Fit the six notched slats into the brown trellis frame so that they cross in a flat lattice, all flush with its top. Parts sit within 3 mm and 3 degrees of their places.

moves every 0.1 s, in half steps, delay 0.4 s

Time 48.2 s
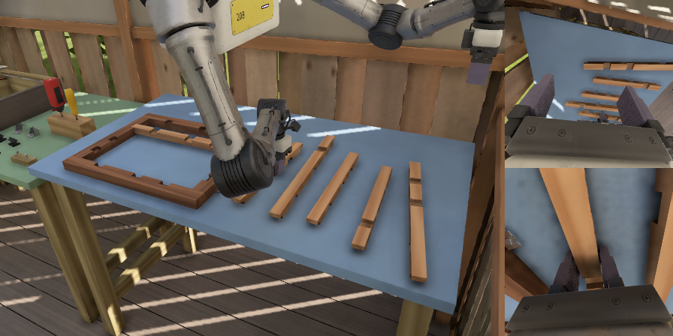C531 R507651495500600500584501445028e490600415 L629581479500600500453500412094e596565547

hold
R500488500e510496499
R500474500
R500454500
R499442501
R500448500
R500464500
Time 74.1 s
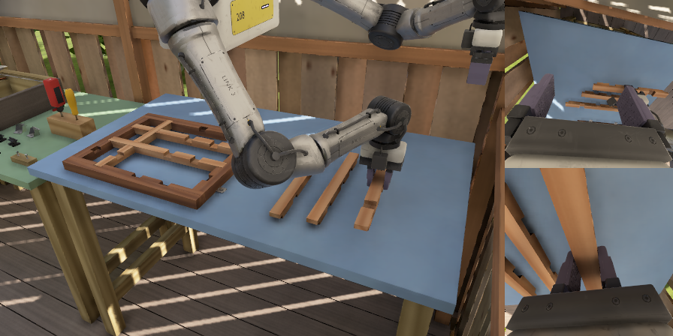C531 R571638452500600500590500457028e500594410 L629581479500600500453500412094e596565547

R415500545
R398500553500502500500
R387502562
R382502566
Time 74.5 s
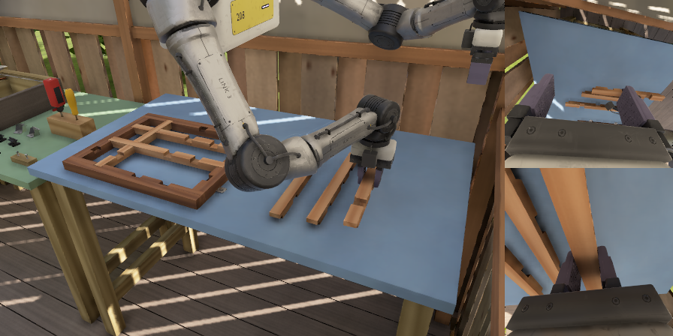C531 R562638457500600500590500457028e494596410 L629581479500600500453500412094e596565547

R382502566
R382500563
R382500563
R382498563500502503500
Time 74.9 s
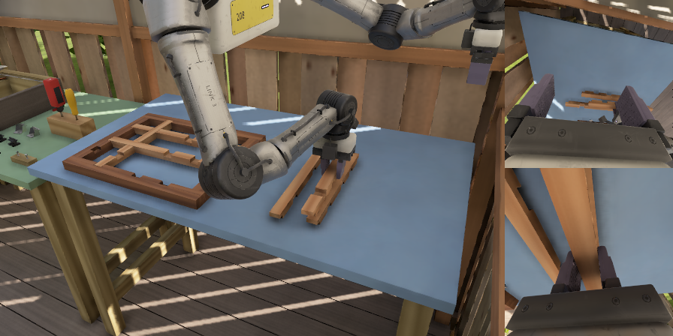C531 R538638469501600500590499456028e480602412 L629581479500600500453500412094e596565547

R382500566
R382500569
R382500569500500500500
R382500569
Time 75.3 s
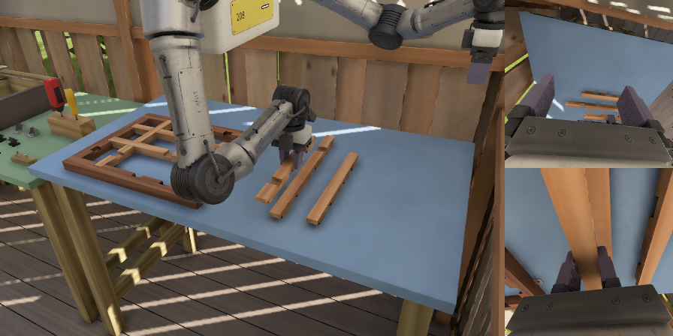C531 R513638483500600500589500455028e466607418 L629581479500600500453500412094e596565547

R384498564
R385496560e438500536
R384498559501502501500e439496535
R381498562
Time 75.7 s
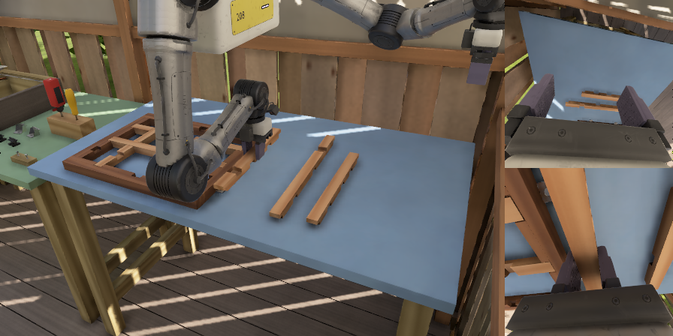C531 R488638497500600500589500455027e451609426 L629581479500600500453500412094e596565547

R381498564
R384500564500500500500
R394500560e447488544
R408500552e459488538
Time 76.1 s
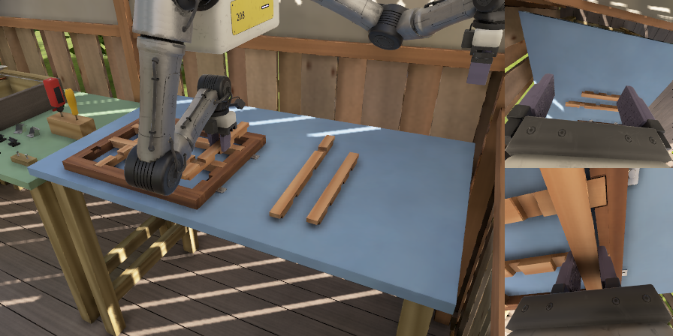C531 R463637511500600500589500454027e437608435 L629581479500600500453500412094e596565547

R429500539e467488530
R448500527
R472502514
R489502506
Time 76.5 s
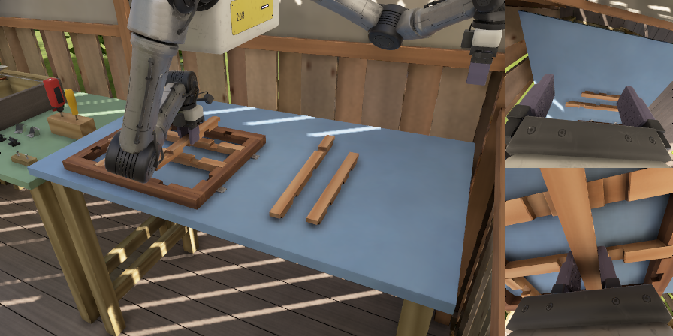C531 R440637523500600500589500454027e425606444 L629581479500600500453500412094e596565547

hold
hold
hold
R499510499
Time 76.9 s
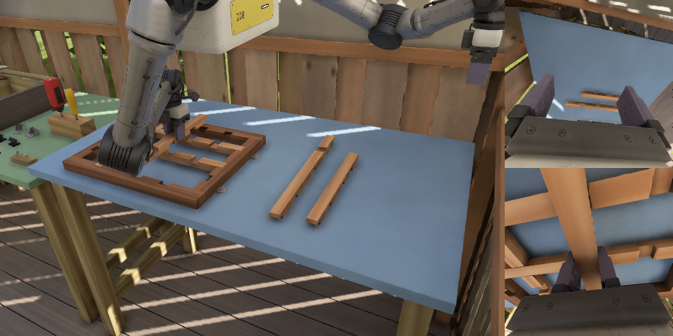C531 R432638527500600500589500454027e422604447 L629581479500600500453500412094e596565547

R500522497
R500528497
R501528499
R500524500
R500520500
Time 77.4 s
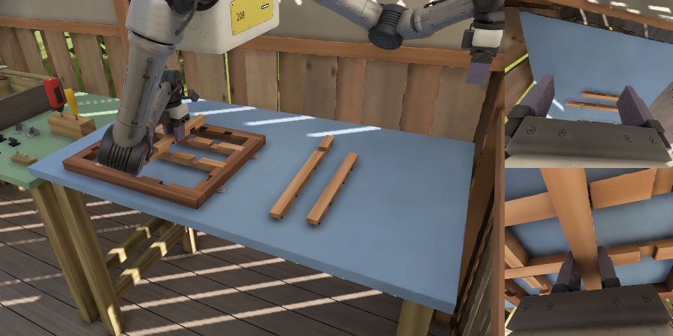C531 R432639527500600500589500454027e422604446 L629581479500600500453500412094e596565547

R500516500
R500514500
R500514500
R499514501
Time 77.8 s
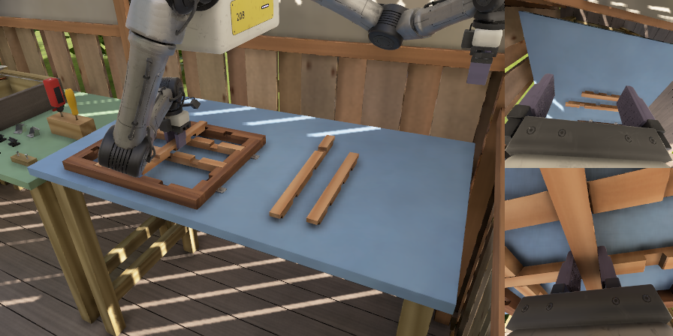C531 R432645527500600500589500454027e423604446 L629581479500600500453500412094e596565547

R499514499
R499512499
hold
hold
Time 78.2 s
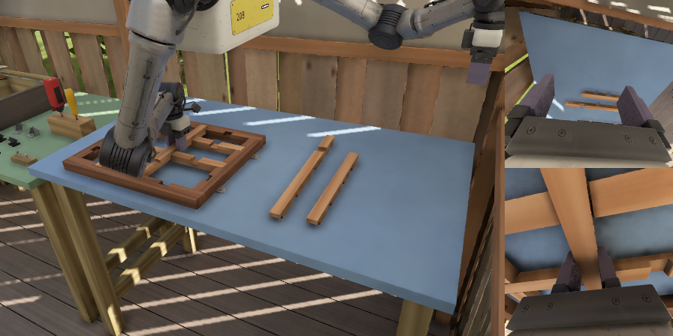C531 R432648527500600500589500454027e423605445 L629581479500600500453500412094e596565547

R499506501500500500517
hold
hold
hold
hold
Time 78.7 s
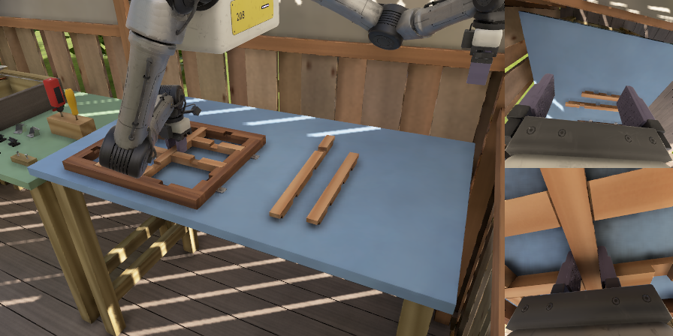C531 R432650527500600500589500454027e423604445 L629581479500600500453500412094e596565547

hold
hold
hold
R501490499
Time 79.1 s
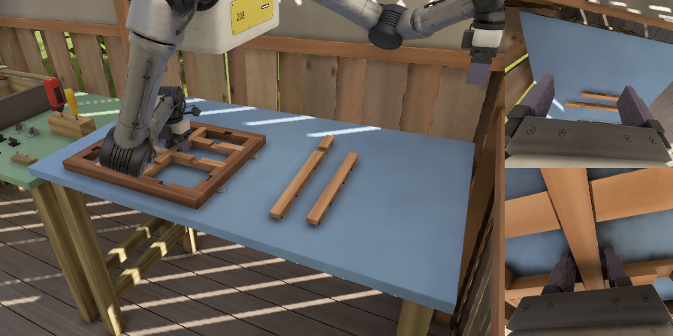C531 R432651527500600500589500454044e423605445 L629581479500600500453500412094e596565547

R501480499e503502500
R501464499e501500501
R506452497
R517448492
R535452485
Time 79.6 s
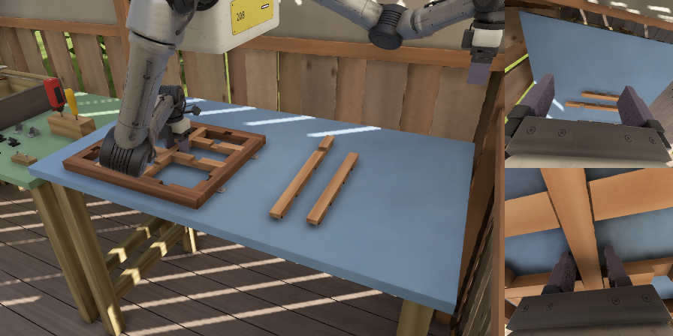C531 R432648527500600500589500454044e423605445 L629581479500600500453500412094e596565547

R562468475
R582486467
R599496458e555518476
R612498454e565520472
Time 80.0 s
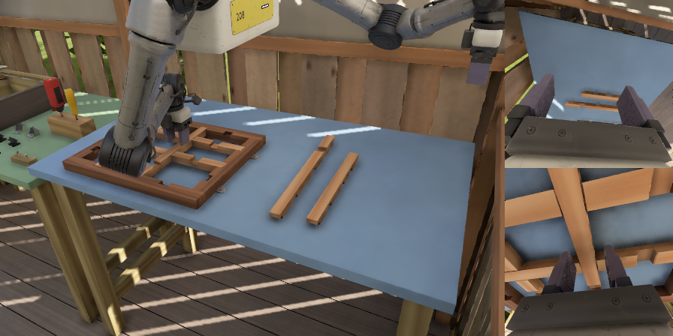C531 R436638525500600501589501454044e423605445 L629581479500600500453500412094e596565547

R619502453e567516473
R620504454e568514475
R619502453499498499500
R620498454
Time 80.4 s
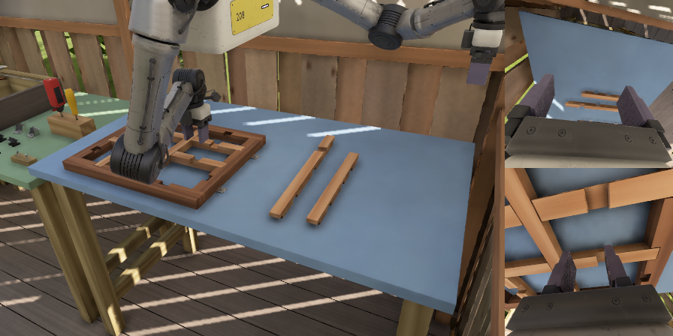C531 R456636517500600500589501454044e434608440 L629581479500600500453500412094e596565547

R619500453
R619502450500500500500
R615504448
R609502451
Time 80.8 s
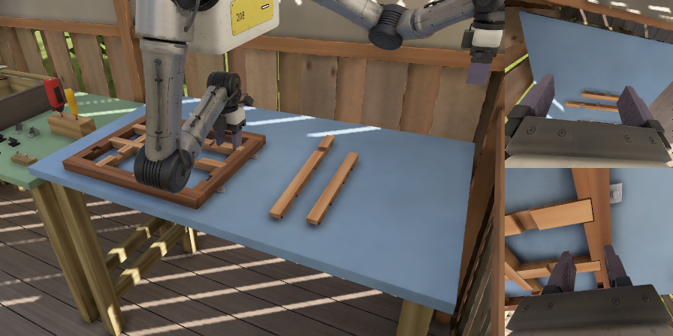C531 R482636507500600500589500454044e449610435 L629581479500600500453500412094e596566547

R592500459
R575498468
R551498478500498500500
R530500485
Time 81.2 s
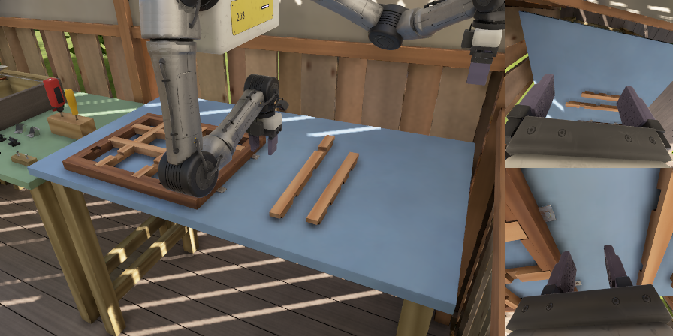C531 R507637496500600500589500455044e463610430 L629581479500600500453500412094e596566547

R514502492
hold
R500500500
hold
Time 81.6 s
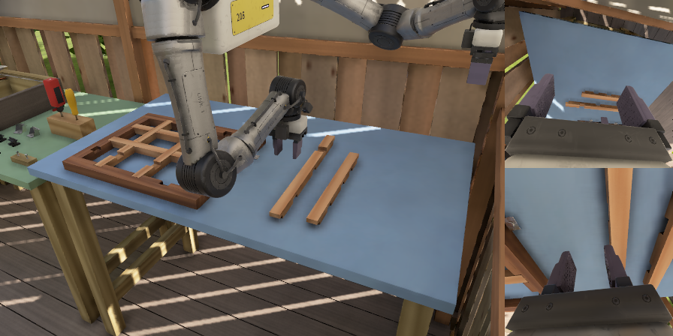C531 R519636491499600500590501455044e470609427 L629581479500600500453500412094e596566547

R500500500
R509504494
R520508489
R533514482
R540518480
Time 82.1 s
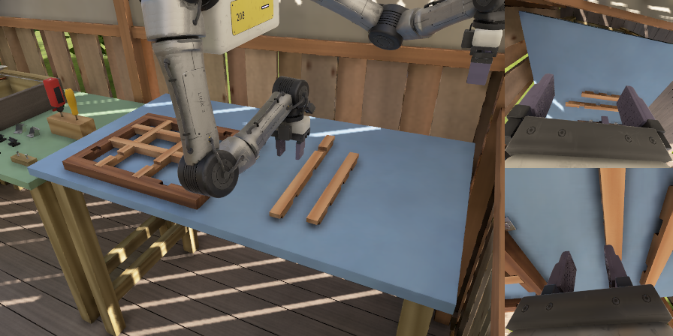C531 R519636490500600500589500455044e471609427 L629581479500600500453500412094e596566547

R537524483
R527530487
R514534494
R504536499
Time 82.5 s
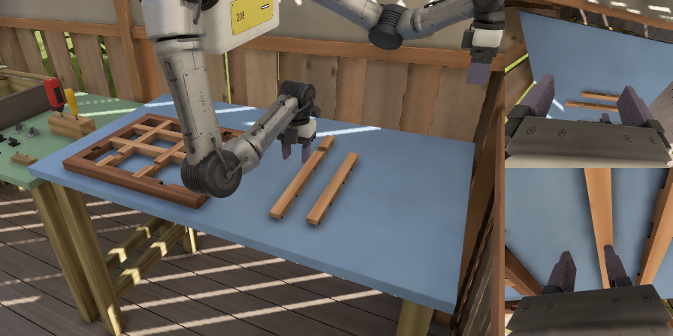C531 R525639487499600500589500455044e474608426 L629581479500600500453500412094e596566547

R499532501
R499528501500500500460
R500520500500500500460
R501512499501500499460
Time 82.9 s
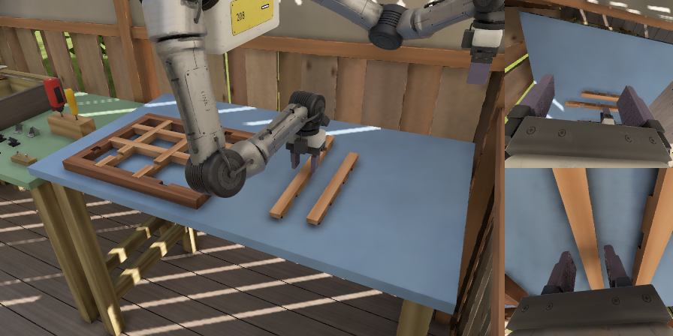C531 R529646485499600500589501455044e475608425 L629581479500600500453500412094e596566547

R500504500
R500502500500500500465
hold
hold
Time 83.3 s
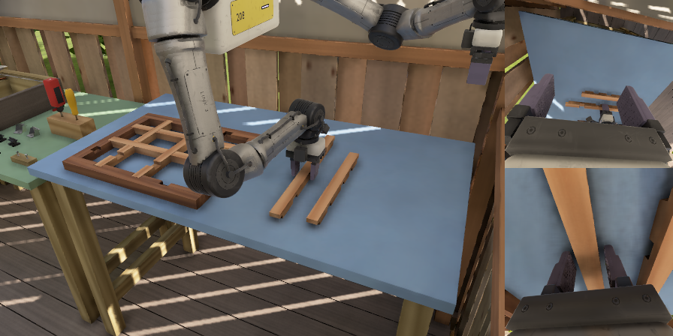C531 R529651486500600500589500455035e474608425 L629581479500600500453500412094e596566547

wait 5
R500488500
R499474499
R500454500
R500442500
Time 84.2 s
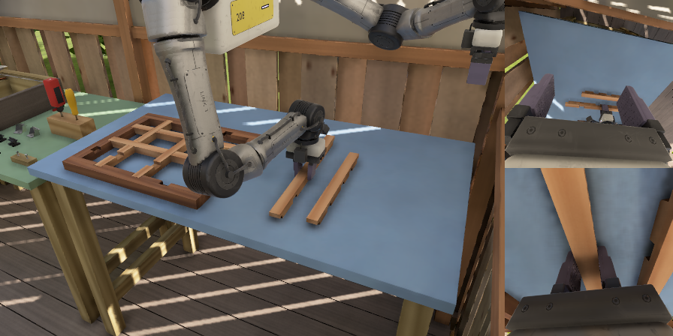C531 R529651486500600500589500455027e474608425 L629581479500600500453500412094e596566547

R501448501
R500466500
R499484501
hold
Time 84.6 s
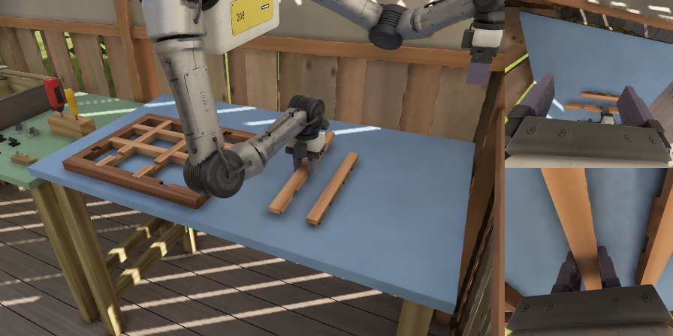C531 R529644485500600500589500455027e475608425 L629581479500600500453500412094e596566547

hold
hold
R490500501500504500500
R477500503500510500500
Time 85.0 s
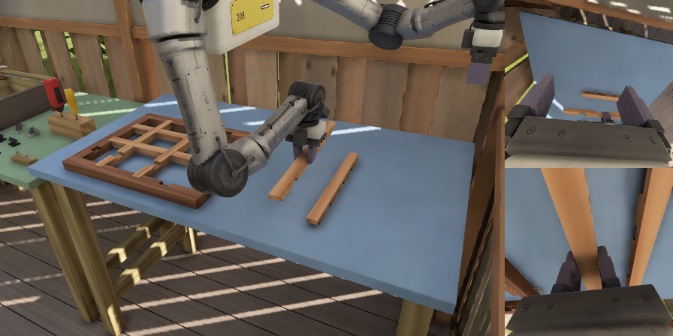C531 R529638486500600500589500455027e476608425 L629581479500600500453500412094e596566547

R455500508500518500500
R435498514500526500500
R411500518500534500500
R392500522500540500500
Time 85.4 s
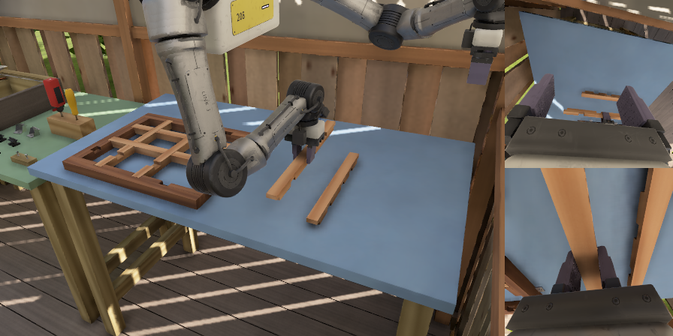C531 R527638486500600500588500452027e474608426 L629581479500600500453500412094e596566547

R380500521500544500500
R375498519500546500500e384488511
R374500521500546500500e383480509
R377500523500546500500e383472512
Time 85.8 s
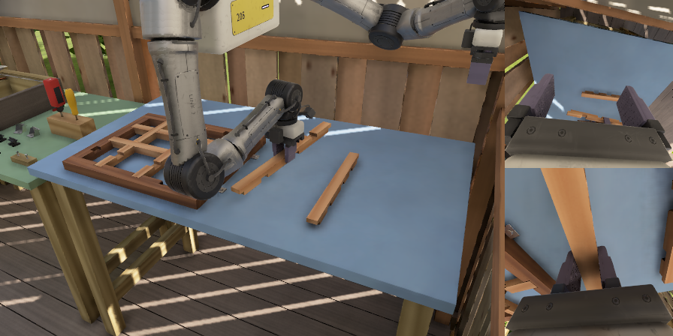C531 R509638489500600500574500432027e457610429 L629581479500600500453500412094e596566547

R375502525500548500500e383462512
R377504523499546501500
R378502522500546503500
R380498521501546501500
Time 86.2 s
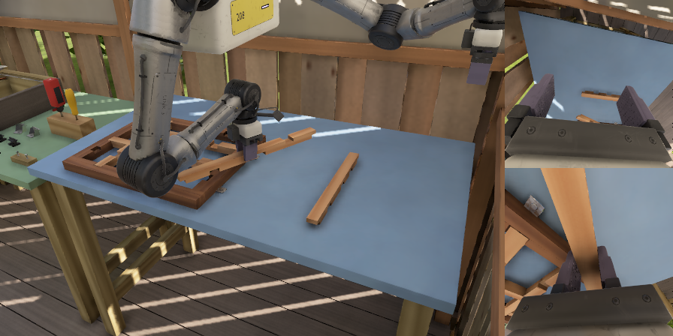C531 R482638494501600501546500411027e431606431 L629581479500600500453500412094e596566547

R378498522500546500500e407434497
R377500521500546500500e418434494
R375500522500546500500e425432495
R377498521500546500500e434432495
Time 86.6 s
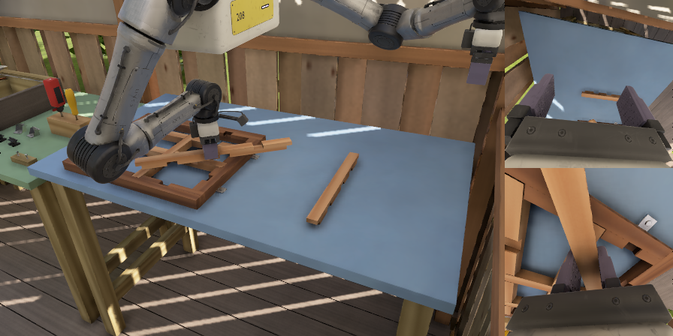C531 R456638499500600500512500401027e408595433 L629581479500600500453500412094e596565547

R385498518500542500500e446438497
R398500516500538500500e456448498
R422500512501530501500e470462501
R445498510501522501500e482474501
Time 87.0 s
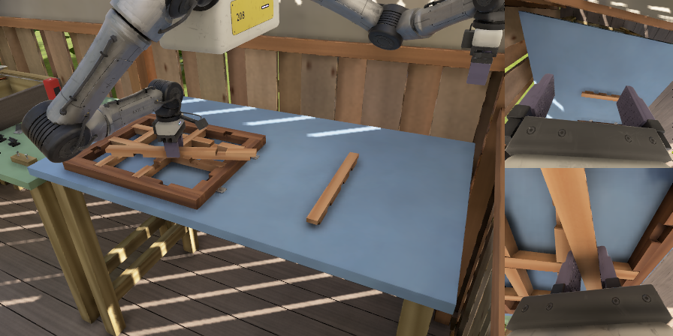C531 R430638503501600500478500403027e391580432 L629581479500600500453500412094e596565547

R472498506500512500500
R487500504500506500500
hold
hold
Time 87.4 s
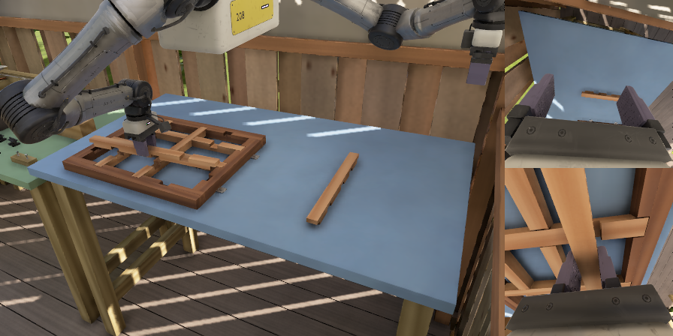C531 R412638506500600500456500410027e384571432 L629581479500600500453500412094e596565547

hold
R501510499
R501520499
R500526497
R499524499
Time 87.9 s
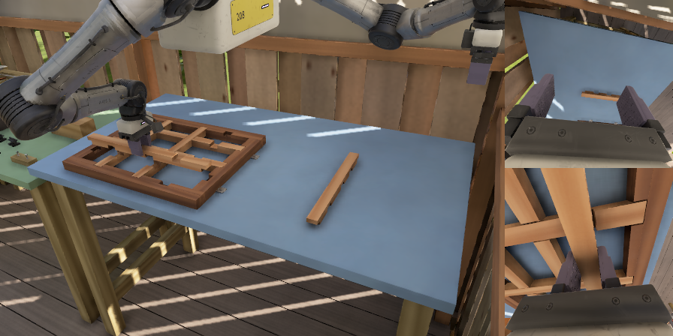C531 R410638506500600500453500412027e384571432 L629581479500600500453500412094e596565547

R499522499
R500520500
R501516501
R501512501
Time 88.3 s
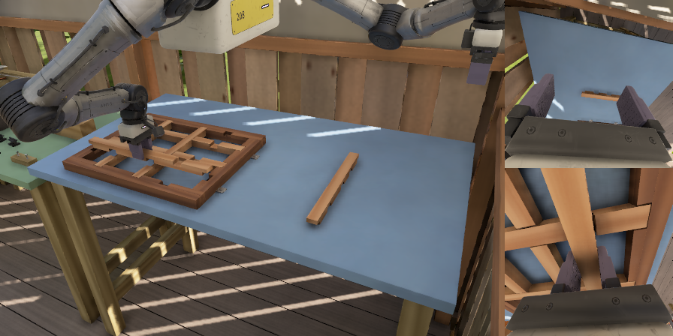C531 R410642506500600500453500412027e385572432 L629581479500600500453500412094e596565547

R500512500
R500514500
R500516500
R500512500
